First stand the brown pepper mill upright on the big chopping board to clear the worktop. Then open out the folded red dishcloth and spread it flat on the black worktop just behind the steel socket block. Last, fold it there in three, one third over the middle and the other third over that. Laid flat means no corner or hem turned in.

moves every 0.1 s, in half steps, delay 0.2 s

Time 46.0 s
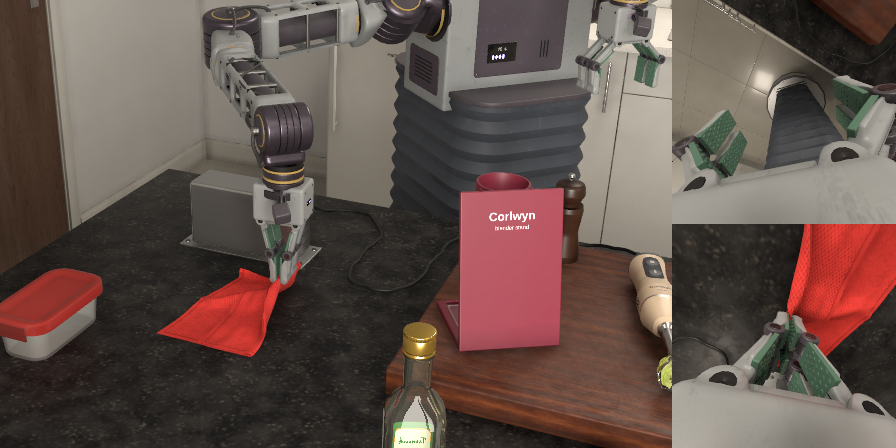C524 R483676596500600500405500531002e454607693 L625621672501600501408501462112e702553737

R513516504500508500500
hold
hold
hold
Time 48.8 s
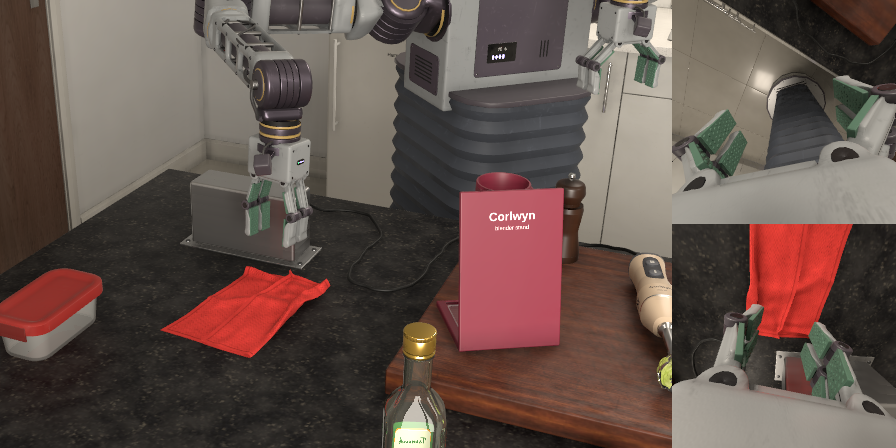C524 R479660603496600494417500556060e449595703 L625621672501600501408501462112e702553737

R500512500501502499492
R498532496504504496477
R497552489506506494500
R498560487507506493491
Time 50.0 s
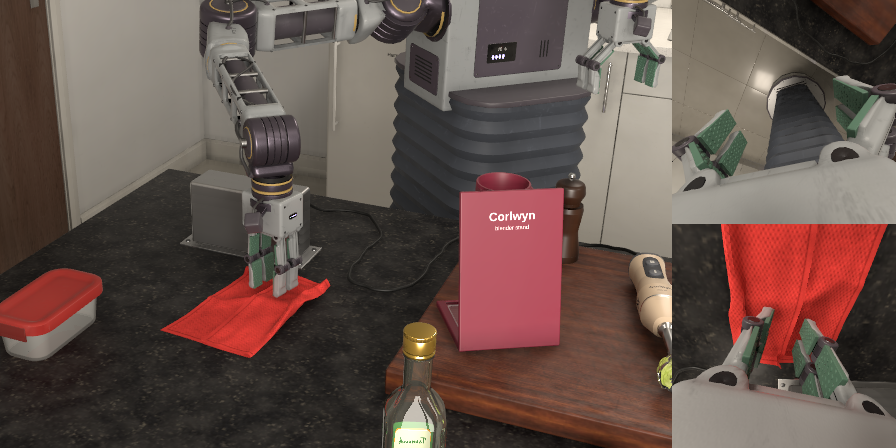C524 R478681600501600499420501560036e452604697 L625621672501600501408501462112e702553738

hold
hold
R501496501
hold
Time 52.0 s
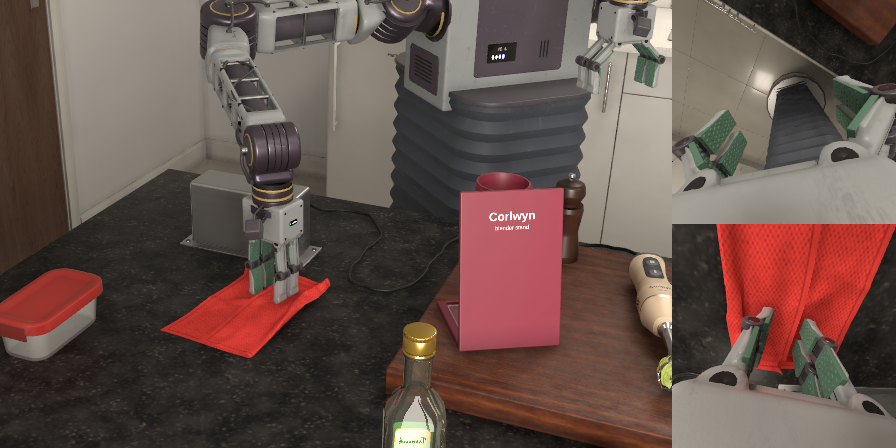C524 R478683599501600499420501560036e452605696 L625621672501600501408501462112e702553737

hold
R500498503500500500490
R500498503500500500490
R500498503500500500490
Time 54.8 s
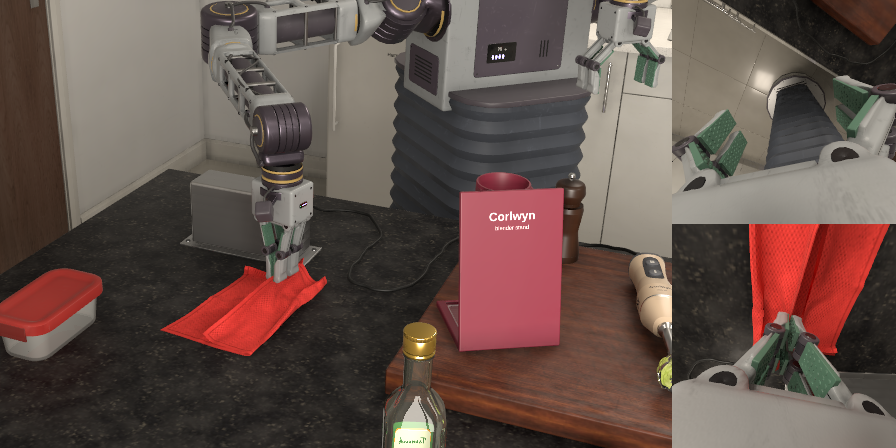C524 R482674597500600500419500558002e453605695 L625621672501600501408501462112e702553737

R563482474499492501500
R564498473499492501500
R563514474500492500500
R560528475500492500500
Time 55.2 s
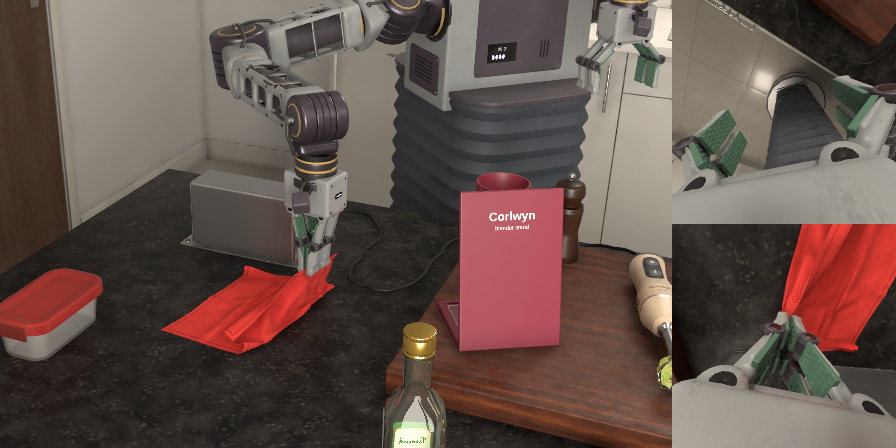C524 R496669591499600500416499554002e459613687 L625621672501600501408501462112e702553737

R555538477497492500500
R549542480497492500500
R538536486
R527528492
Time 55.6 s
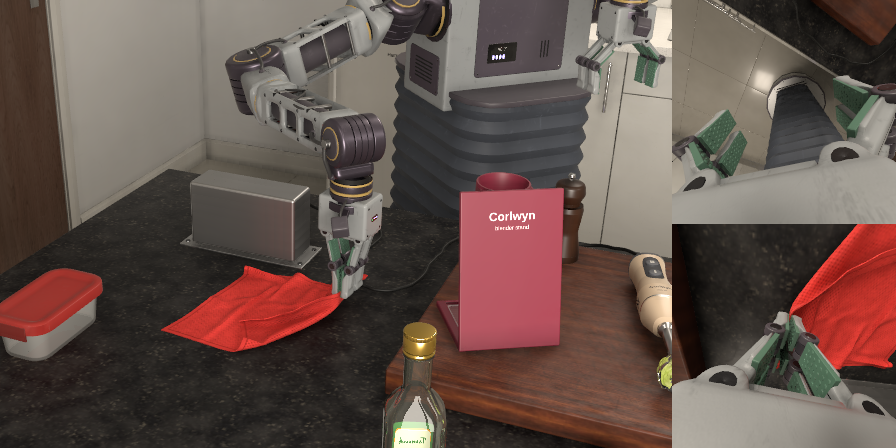C524 R508676586499600500413499549002e467621679 L625621672501600501408501462112e702553737

R513514498499498499500
R504502501
hold
hold
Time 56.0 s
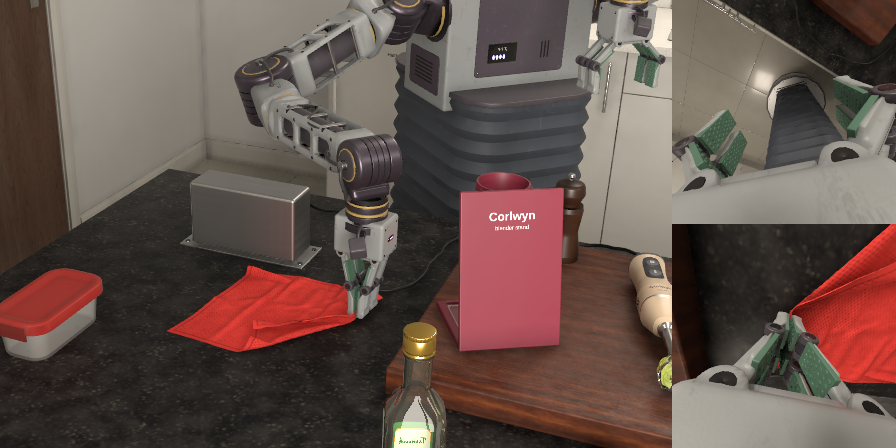C524 R513682584500600500412500547002e471625676 L625621672501600501408501462112e702553737

hold
hold
hold
hold
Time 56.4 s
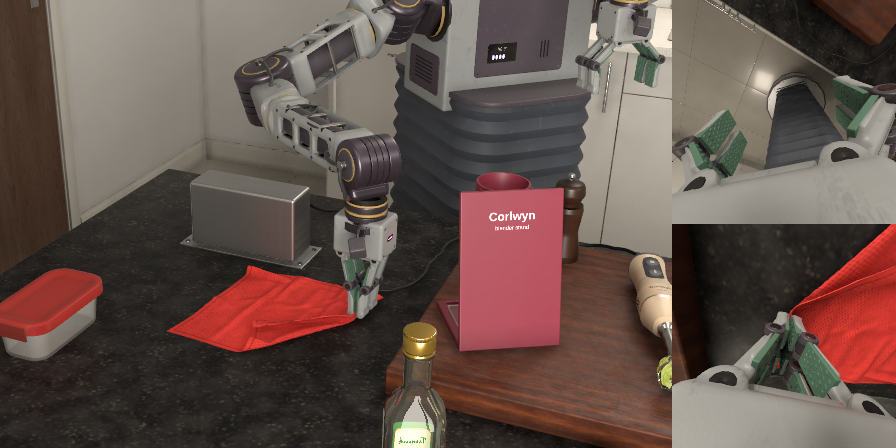C524 R513682584500600500412500547002e471625676 L625621672501600501408501462112e702553737

R500496503499500501518
hold
hold
hold
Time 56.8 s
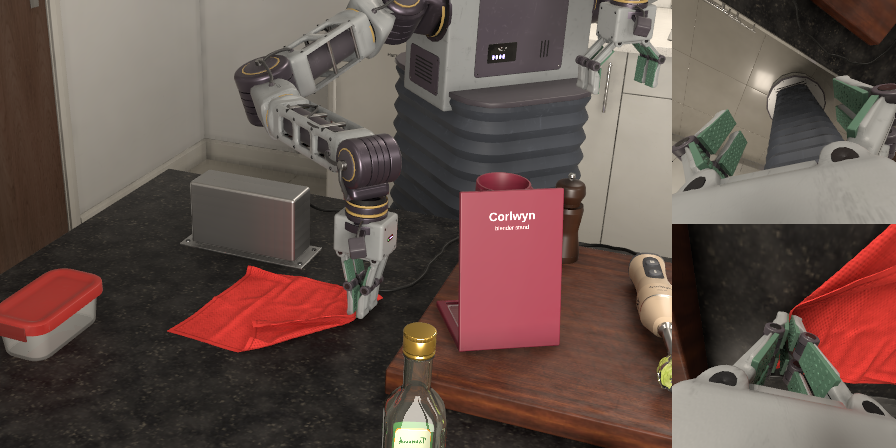C524 R513682583499600500412500547006e471625676 L625621672501600501408501462112e702553737

hold
hold
R504496501
R514496497
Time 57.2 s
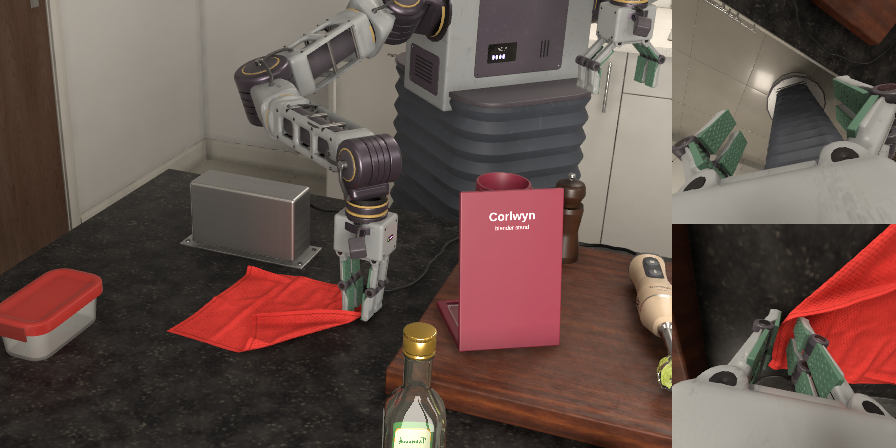C524 R513682583499600500412500547020e471625676 L625621672501600501408501462112e702553737

R521486492
R524464490
R505446491500498500510
R467440497499492501500
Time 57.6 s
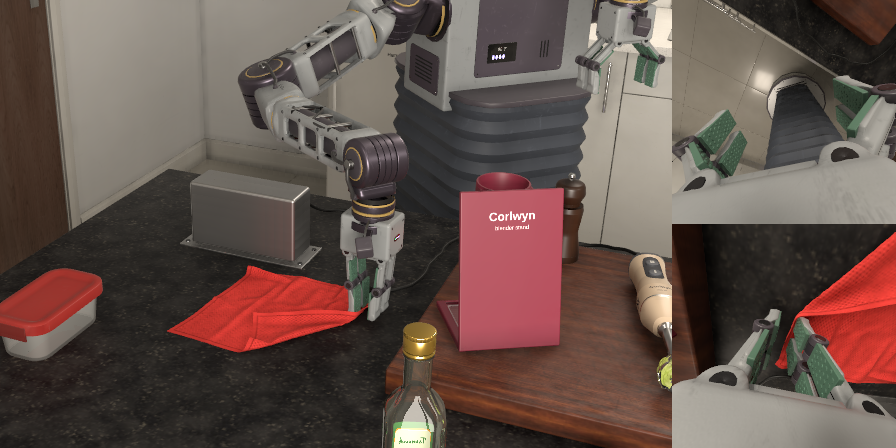C524 R516681582499600500412500547020e473626675 L625621672501600501408501462112e702553737

R435444502496488502521e476470510
R418452502496486502500e471470519
R411460501496486502515e474474519
R414464501496486502500
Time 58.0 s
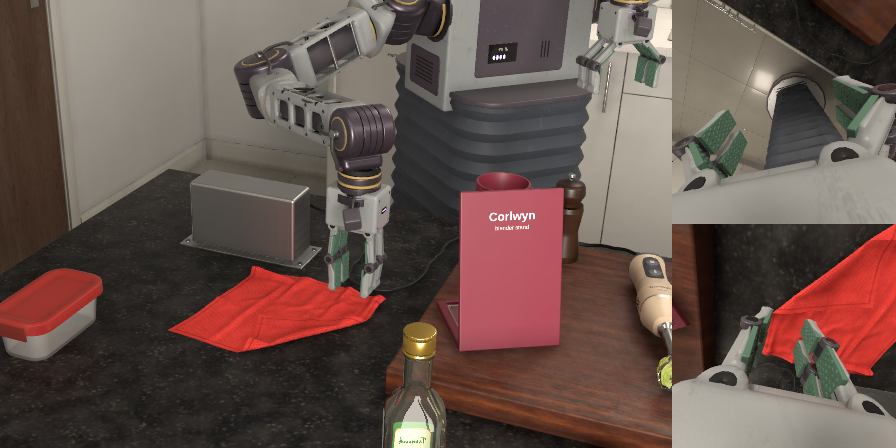C524 R507669580499600498409500541042e471622675 L625621672501600501408501462112e702553737

R421466499494486503510
R439470500496490502500
R459480502499494501500
R482488502
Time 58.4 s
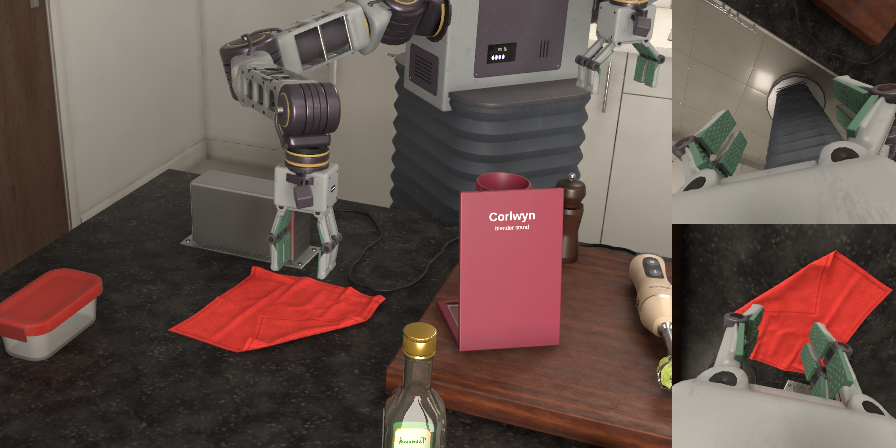C524 R488662579498600494405500531060e465616680 L625621672501600501408501461112e702553737

R497494503499500501500
hold
hold
hold
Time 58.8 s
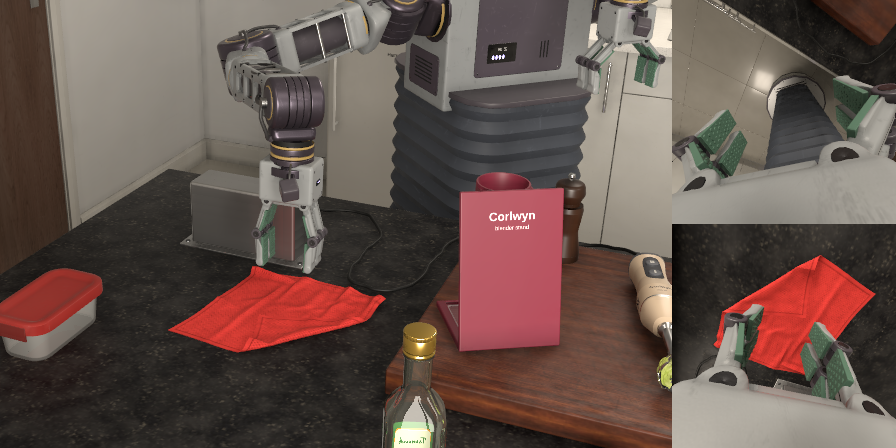C524 R485660579497600493405499530060e463615681 L625621672501600501408501462112e702553737

R490512496501494499493
R478528488504490496479
R467546480507486496500
R463556475507482496491
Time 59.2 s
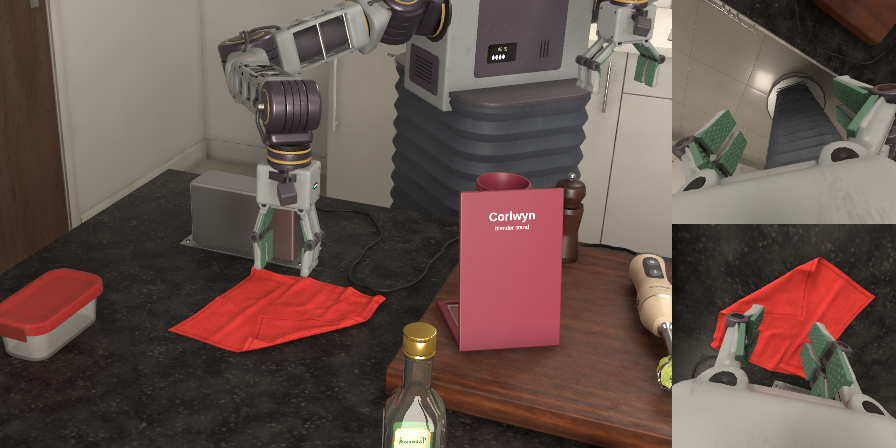C524 R483663578498600494404500527053e464615681 L625621672501600501408501462112e702553737

R473558482506486497500
R486552492
R496540499500498500500
R499526504
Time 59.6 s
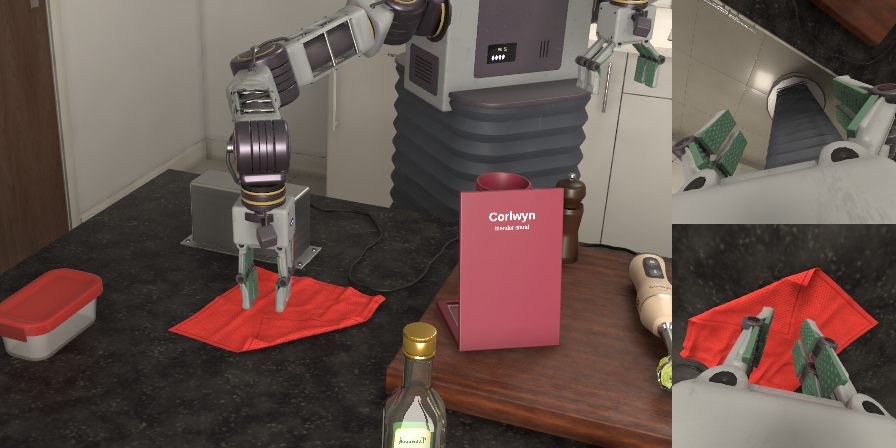C524 R476676573502600500402502517036e470619675 L625621672501600501408501462112e702553737

R502512504
hold
hold
hold
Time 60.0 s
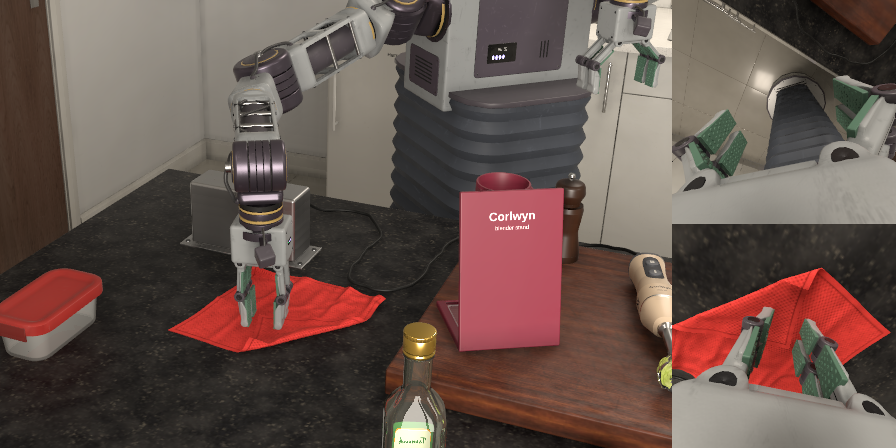C524 R476681573502600500401502517036e471622675 L625621672501600501408501462112e702553738

R502498504
R502502504
R502506504
R500508503
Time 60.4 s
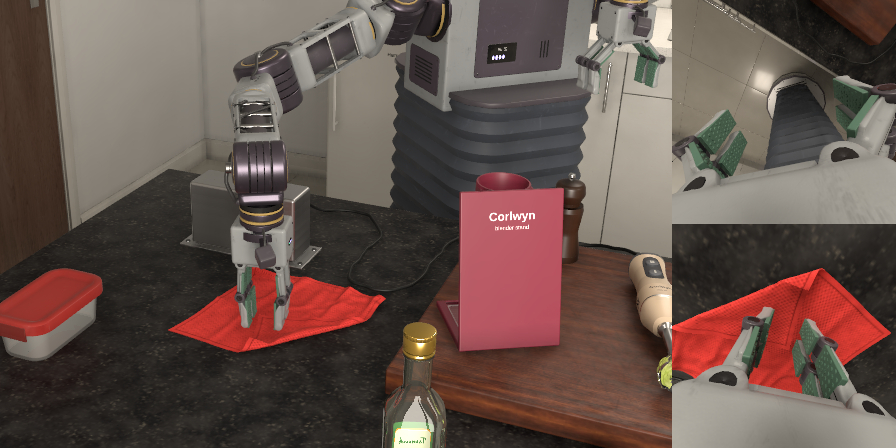C524 R476682573502600500401502517036e471622675 L625621672501600501408501462112e702553738

R500508503
R502508504
R502506504
R502496504
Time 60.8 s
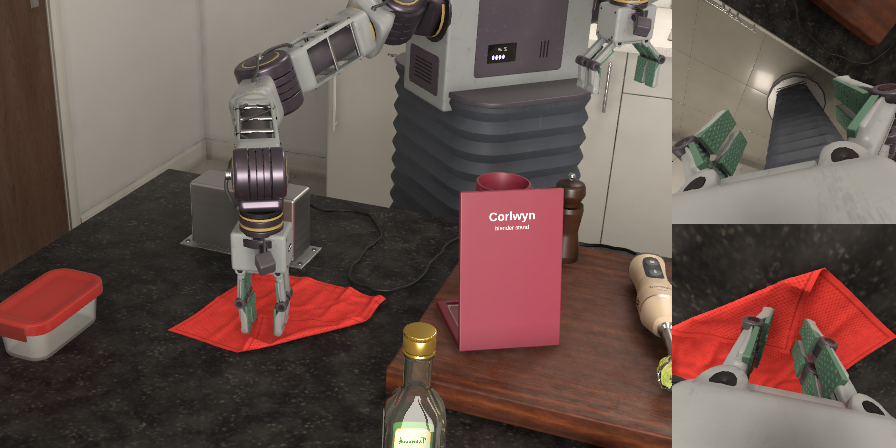C524 R476684573502600500401502517036e472623675 L625621672501600501408501462112e702553737

hold
hold
hold
hold
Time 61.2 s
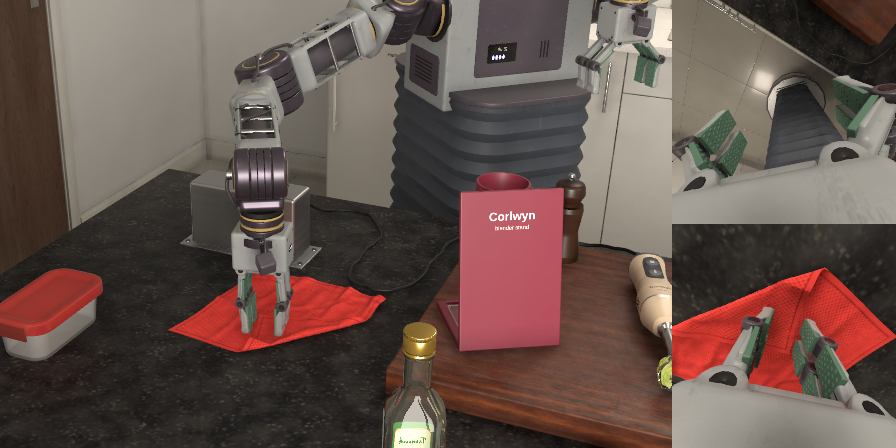C524 R476684573502600500401502517036e472623675 L625621672501600501408501462112e702553737

hold
hold
hold
R500498503500500500490
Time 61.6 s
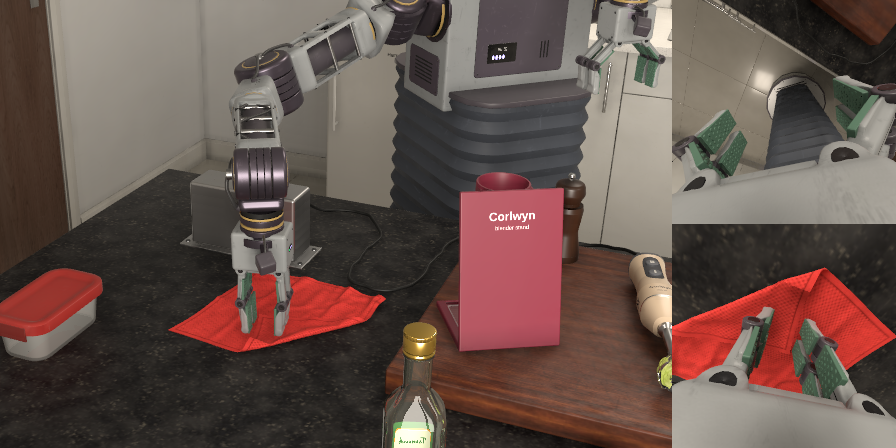C524 R476684573502600500401502517036e472623675 L625621672501600501408501462112e702553737

R500498503500500500490
R502498504499500501490
R502498504499500501490
R500498503500500500490
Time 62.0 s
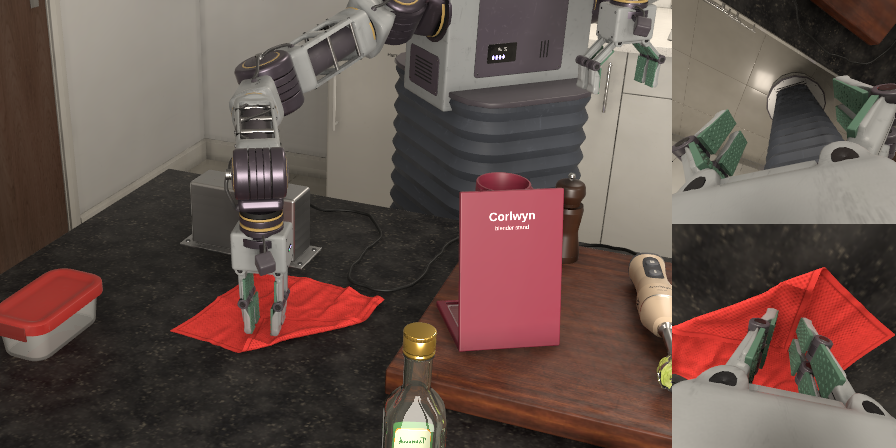C524 R476684573502600500401502517026e472623675 L625621672501600501408501462112e702553737

R500498503500500500496
hold
hold
R502498504
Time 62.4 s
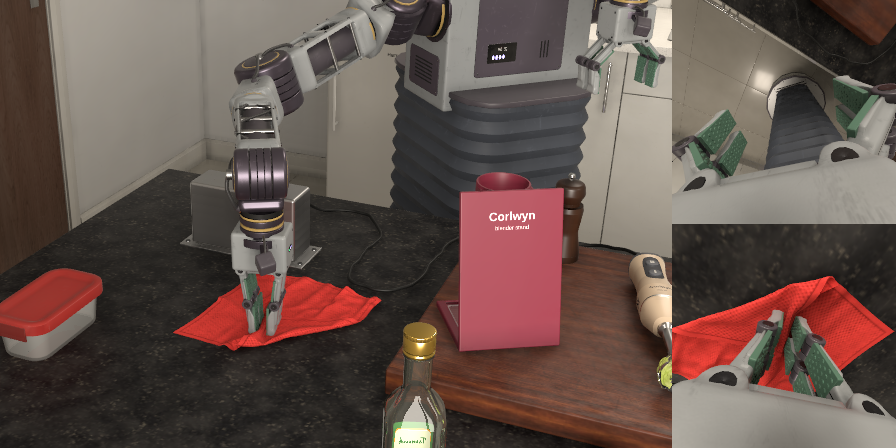C524 R476684573502600499401502517014e472623675 L625621672501600501408501462112e702553737

hold
hold
hold
hold
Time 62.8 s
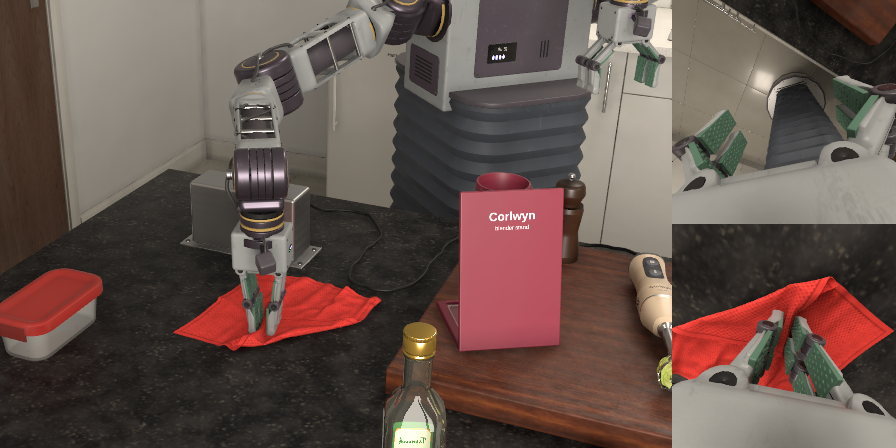C524 R476684573502600499401502517014e472623675 L625621672501600501408501462112e702553737

R502496504
hold
hold
R502498504
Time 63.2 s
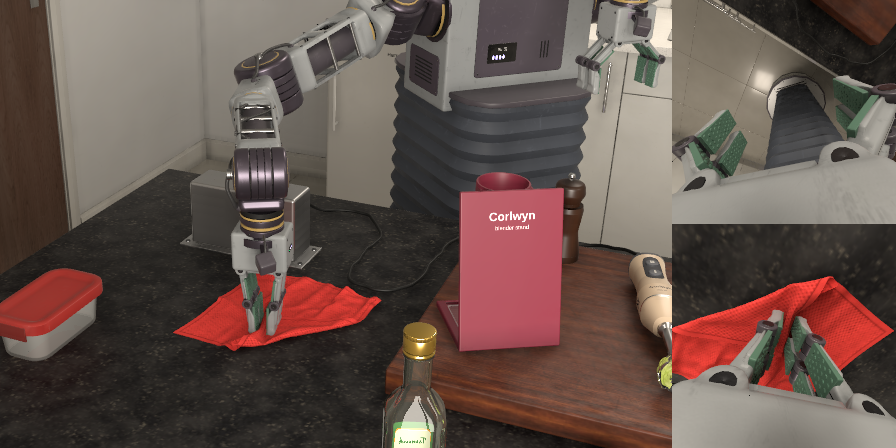C524 R476684573502600499401502517014e472623675 L625621672501600501408501462112e702553737

hold
hold
hold
hold
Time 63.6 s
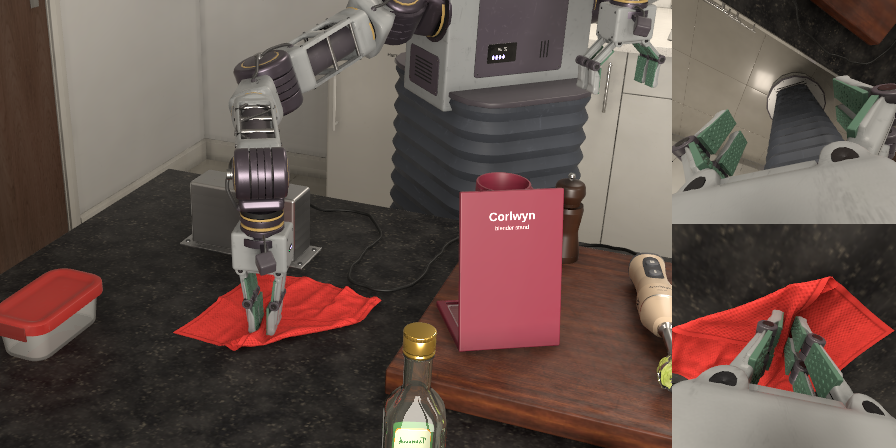C524 R476684573502600499401502517014e471623675 L625621672501600501408501462112e702553737

hold
hold
hold
hold
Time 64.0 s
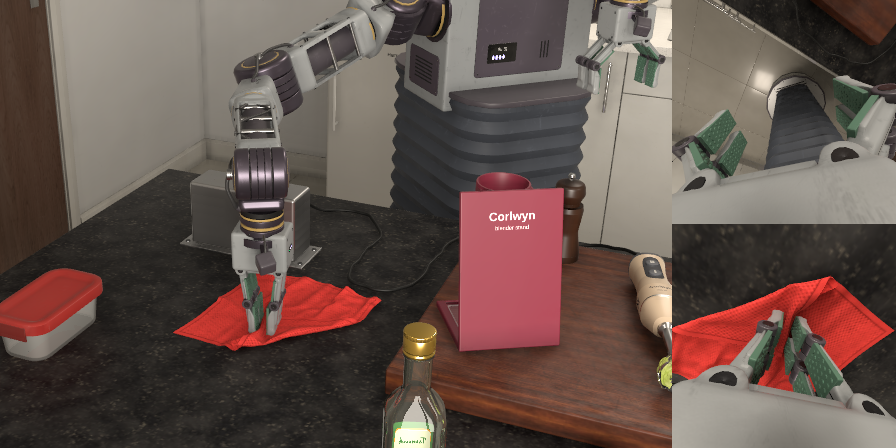C524 R476684573502600499401502517014e471623675 L625621672501600501408501462112e702553737

hold
hold
hold
hold
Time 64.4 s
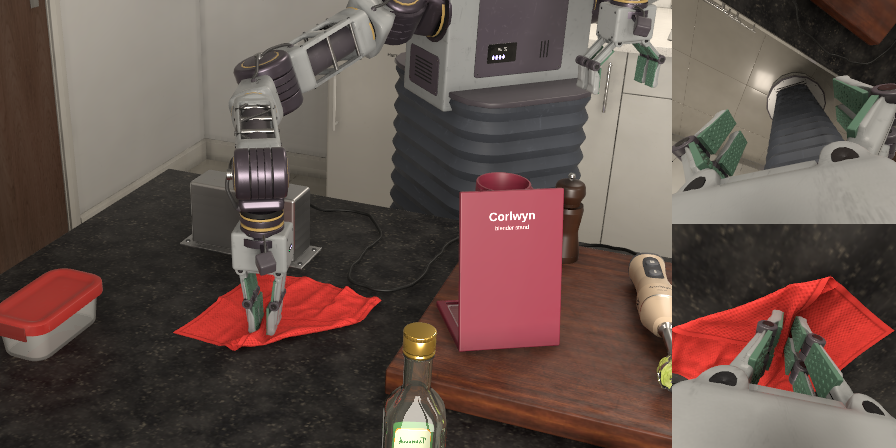C524 R476684573502600499401502517014e471623675 L625621672501600501408501462112e702553737

hold
hold
R500496503
hold
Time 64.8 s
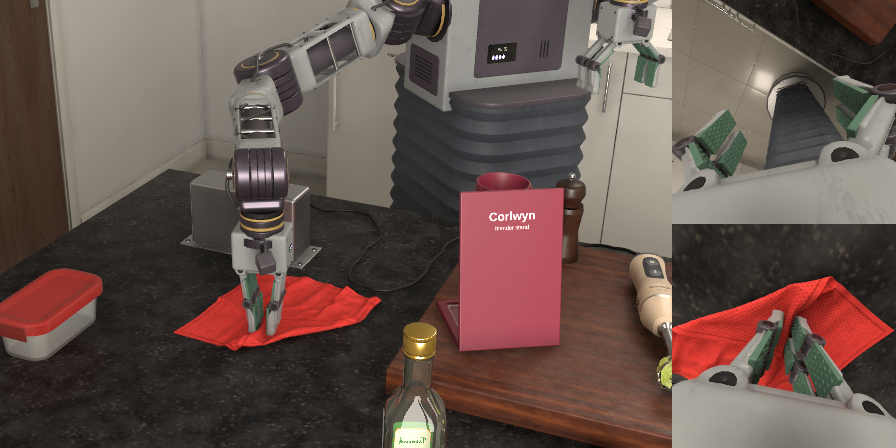C524 R476684573502600499401502517014e471623675 L625621672501600501408501462112e702553737

R503498503
hold
hold
hold
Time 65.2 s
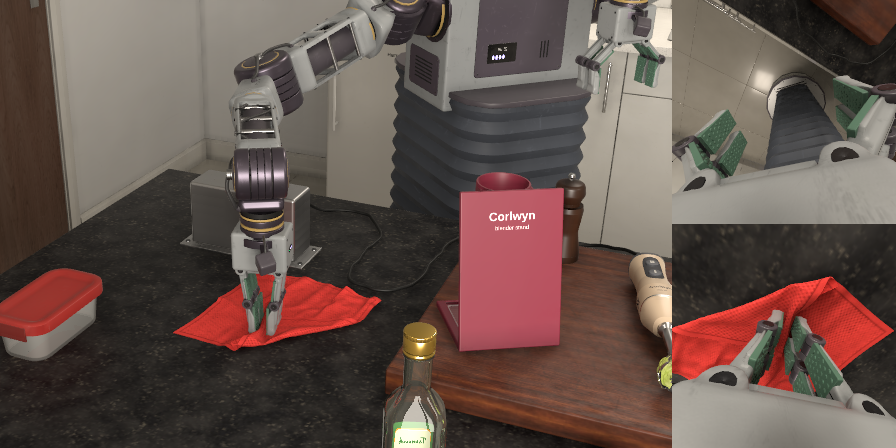C524 R476684573502600499401502517014e472623675 L625621672501600501408501462112e702553737

hold
hold
hold
R500498503
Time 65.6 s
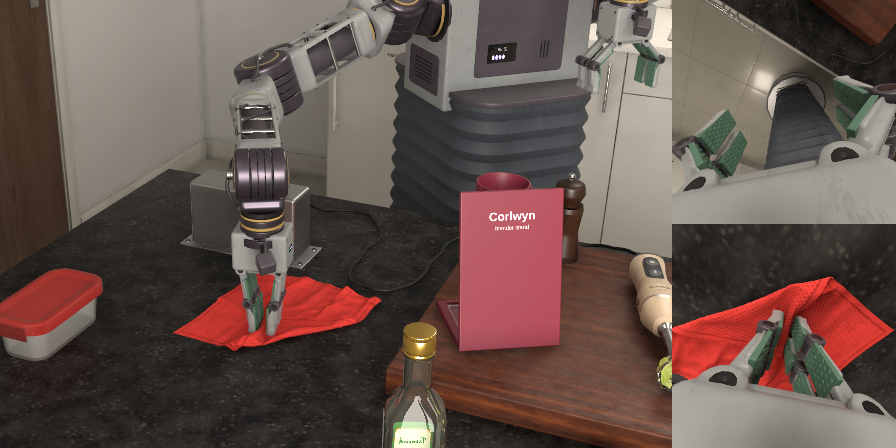C524 R476684573502600499401502517014e472623675 L625621672501600501408501462112e702553737

hold
hold
hold
hold
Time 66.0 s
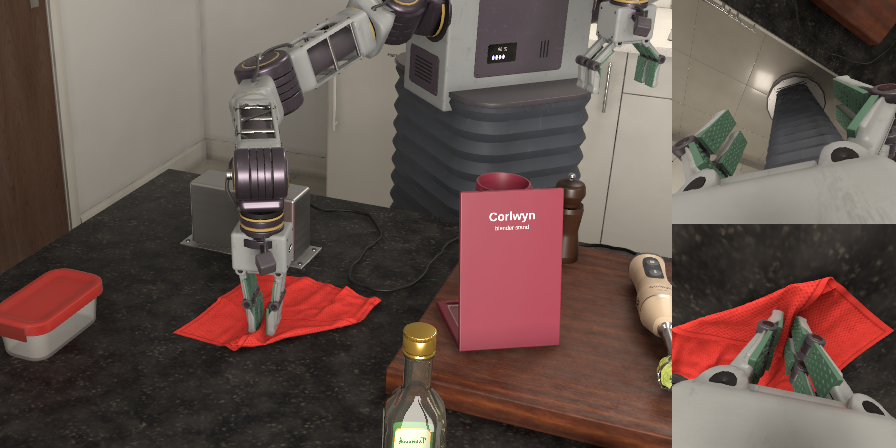C524 R476684573502600500401502517014e472623675 L625621672501600501408501462112e702553737

hold
hold
hold
hold
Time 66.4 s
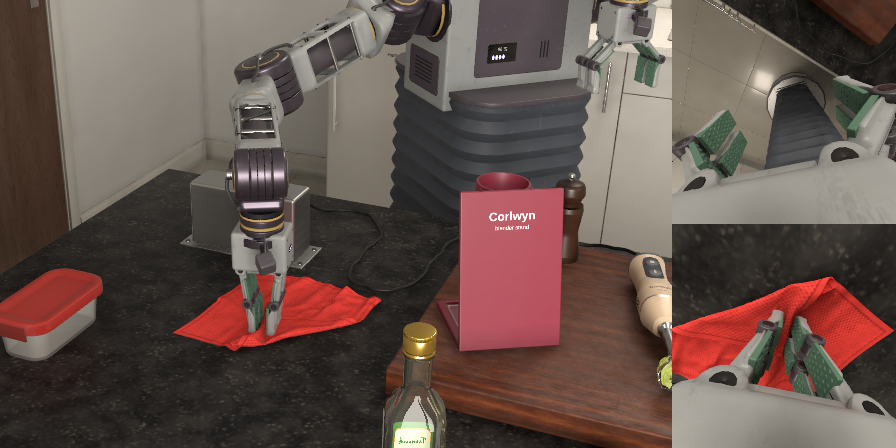C524 R476684573502600500401502517014e472623675 L625621672501600501408501462112e702553737

hold
hold
hold
R502490504
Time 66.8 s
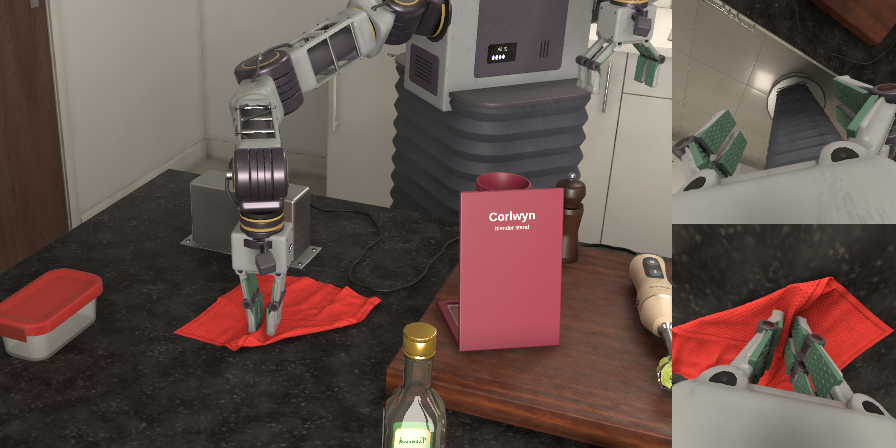C524 R476684573502600500401502517014e472623675 L625621672501600501408501462112e702553737

R502484504
R500484503
hold
hold
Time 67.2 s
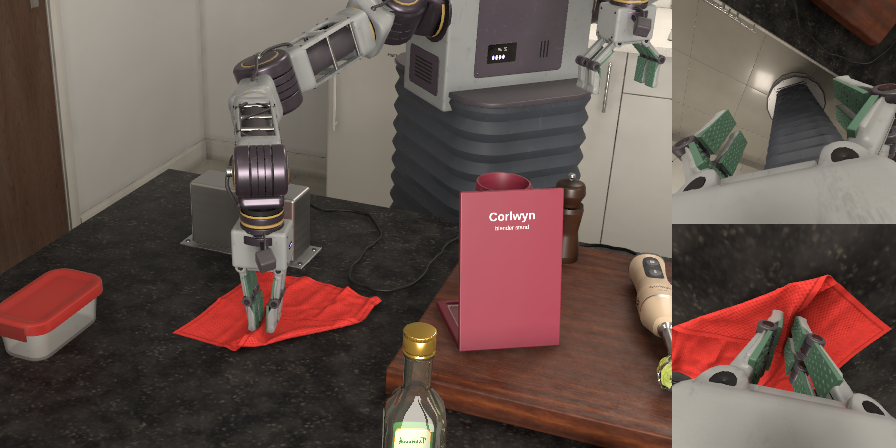C524 R476683573502600499401502517014e471622675 L625621672501600501408501462112e702553737

R502496504500500500493
R502496504500500500493
R502496504499500499493
hold
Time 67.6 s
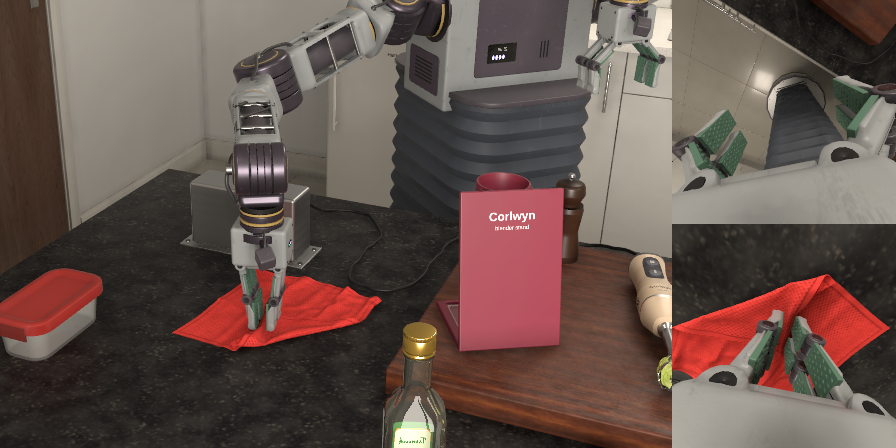C524 R476682573502600500401502517012e471622675 L625621672501600501408501462112e702553738

R502496504500500500495
hold
hold
hold
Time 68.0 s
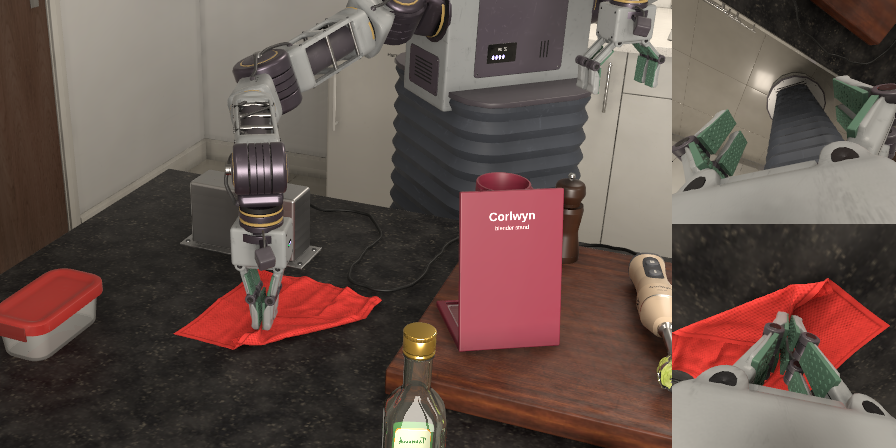C524 R476682573502600499401502517003e471622675 L625621672501600501408501462112e702553738

hold
hold
R506474494500512503500
R508458486500520503500
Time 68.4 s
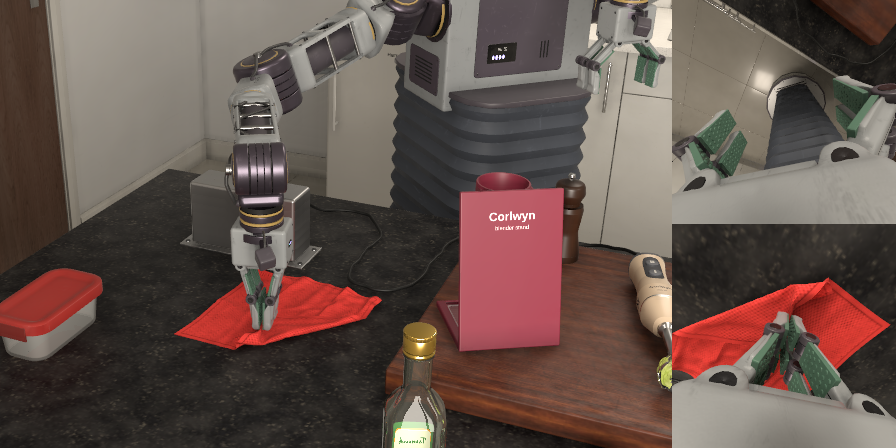C524 R476682573502600499401502517003e471622675 L625621672501600501408501462112e702553738

R508466491500514503500
R503486500
R502496504500502500500
hold
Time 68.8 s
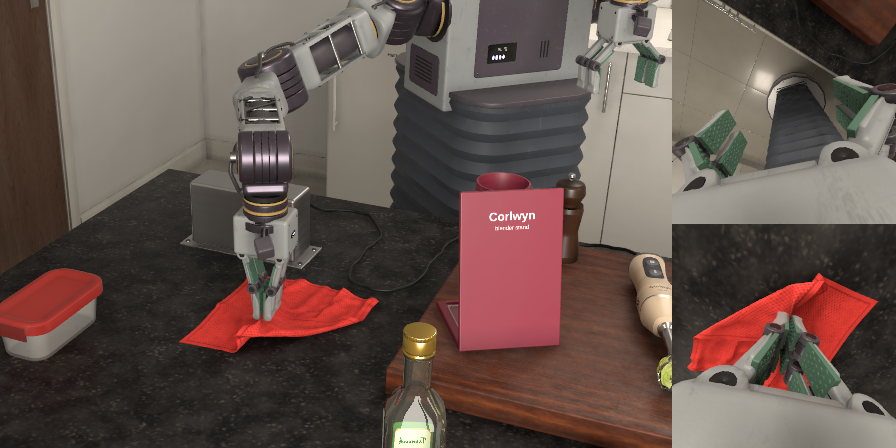C524 R477677571500600500403500526003e474621673 L625621672501600501408501462112e702553738

hold
hold
R487496496
R470500491
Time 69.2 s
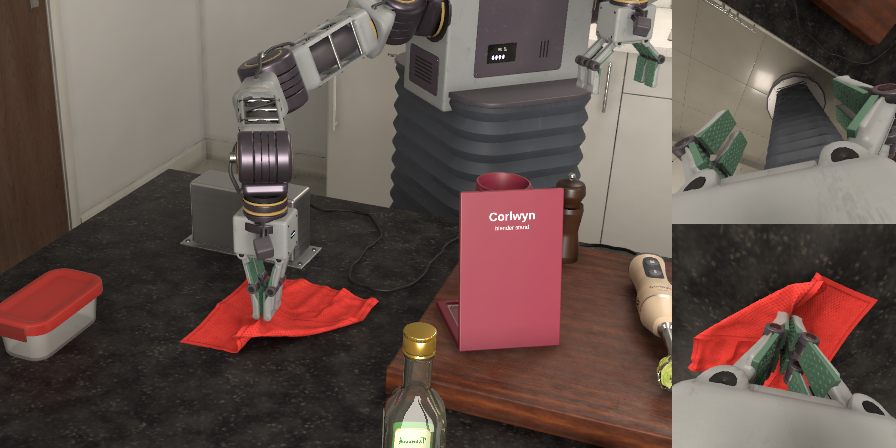C524 R477677571501600500404501527003e474621673 L625621672501600501408501462112e702553737

R467510491
R474518495499500501515
R487510499499500501512
hold
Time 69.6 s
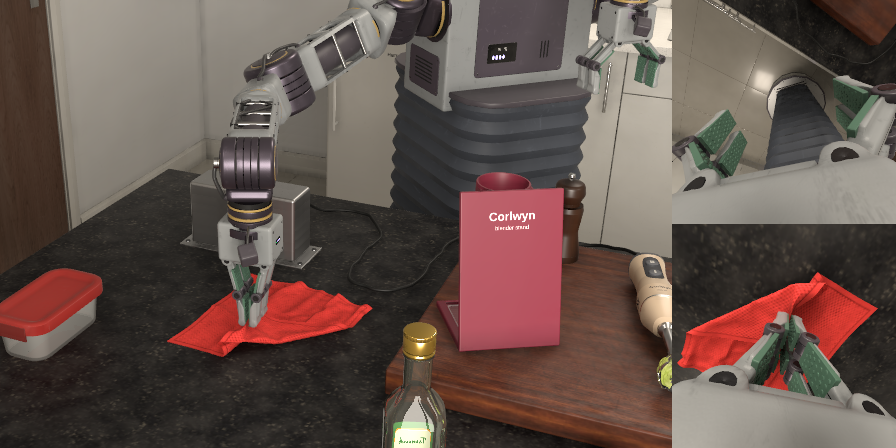C524 R471679568501600500404501527003e477621670 L625621672501600501408501462112e702553738

R502494504
R500496506499500501515
hold
hold
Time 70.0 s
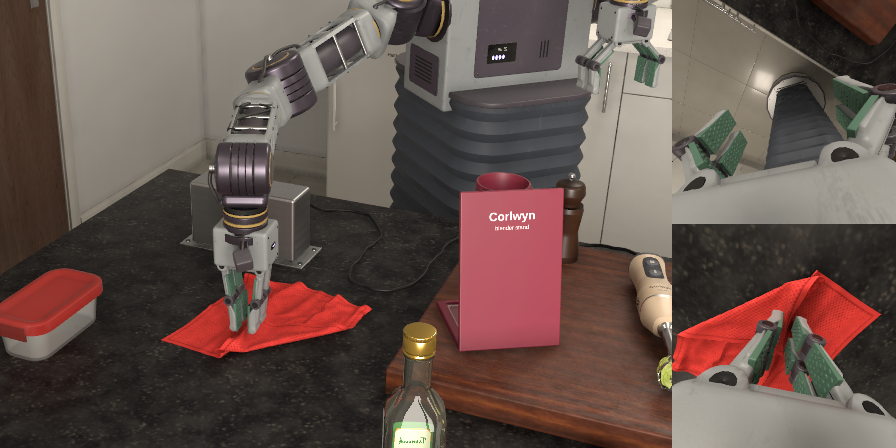C524 R470680568501600500404501527015e477621670 L625621672501600501408501462112e702553738

hold
R502492504
R503472506
R504452507500502500506
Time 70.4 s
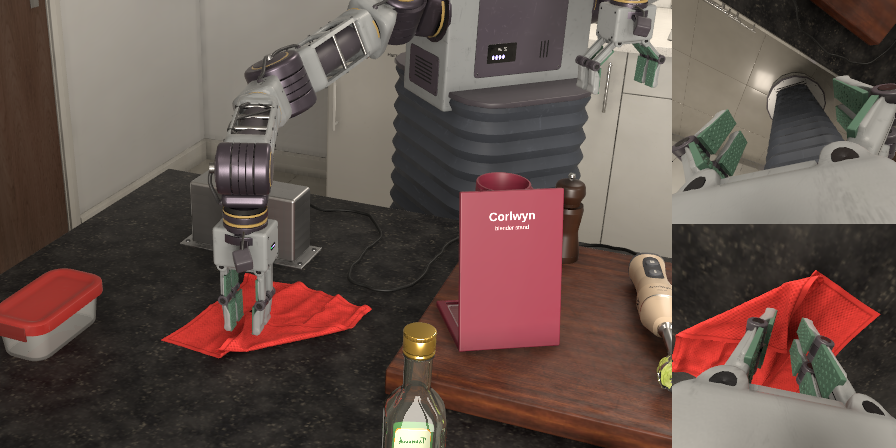C524 R470680568500600500404500527030e477621670 L625621672501600501408501462112e702553738

R512448511500510500500
R522454518499520501513
R527466523497528503500
R529474525496532502507
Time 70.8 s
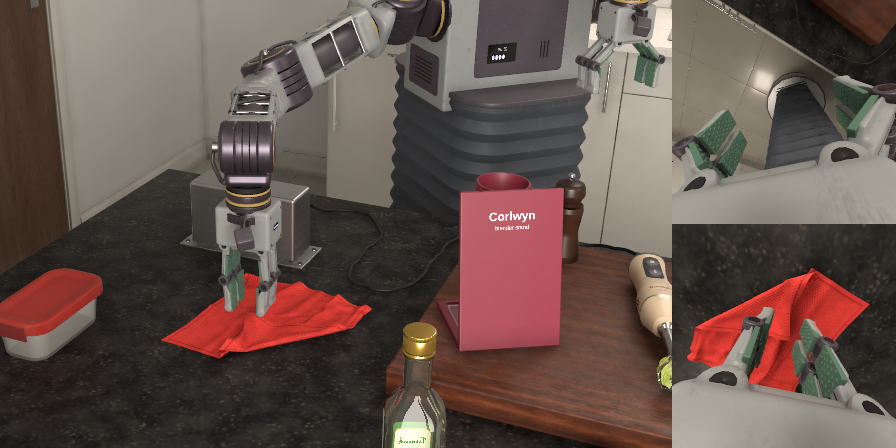C524 R472672569500600499405500532039e475619671 L625621672501600501408501462112e702553738

R532478525496534502500
R532478525497534503507
R533478526499534501500
R530480526497532500504
